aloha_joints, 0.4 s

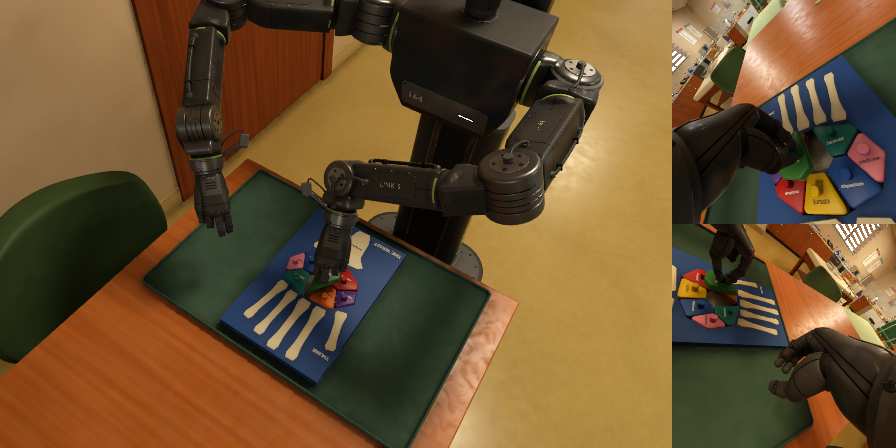R joints 102 60 -119 97 107 -36 -21, 550 -252 121, 0 0 -100, 68 73 0, 17, tips 13 24 105, 20 54 105, 6 54 105, -8 34 55, -18 32 50. L joints 94 5 -115 96 57 -80 119, 505 -40 76, -2 0 -100, -95 -32 2, 4, tips 13 -31 104, 20 -45 105, 5 -48 105, -8 -36 47, -18 -35 42. Torso joints 665. Base. Camera 1009 244 948, -55 -29 -78, -54 84 6
[1.644, 0.082, -2.000, 1.669, 1.001, -1.401, 2.072, 0.05, 0.013, -0.031, 0.104, 0.020, -0.045, 0.105, 0.005, -0.048, 0.105, -0.008, -0.036, 0.047, -0.018, -0.035, 0.042, 1.788, 1.045, -2.072, 1.685, 1.875, -0.625, -0.368, 0.22, 0.013, 0.024, 0.105, 0.020, 0.054, 0.105, 0.006, 0.054, 0.105, -0.008, 0.034, 0.055, -0.018, 0.032, 0.050, 0.665, 0.000, 0.000, 0.000]

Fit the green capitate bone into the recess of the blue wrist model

[1.680, -0.081, -2.094, 1.506, 1.159, -1.411, 2.243, 0.00, 0.013, -0.041, 0.100, 0.019, -0.041, 0.104, 0.005, -0.043, 0.102, -0.008, -0.036, 0.047, -0.018, -0.034, 0.043, 1.794, 1.045, -2.073, 1.688, 1.873, -0.629, -0.362, 0.21, 0.012, 0.024, 0.105, 0.020, 0.054, 0.105, 0.006, 0.054, 0.105, -0.008, 0.034, 0.055, -0.018, 0.032, 0.050, 0.663, 0.000, 0.000, 0.000]
